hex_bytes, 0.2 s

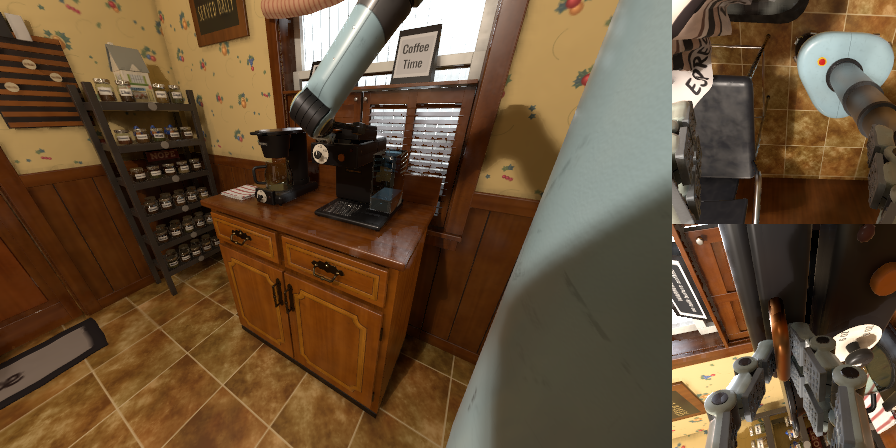R -24 46 701, 9 20 98, -11 98 -19, 8. L -337 -1 -275, 0 100 0, 52 0 86, 104. Camera 345, 0 44 90, 100 0 0

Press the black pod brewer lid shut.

80282A7FC8468007E4FFF800800800800800800000
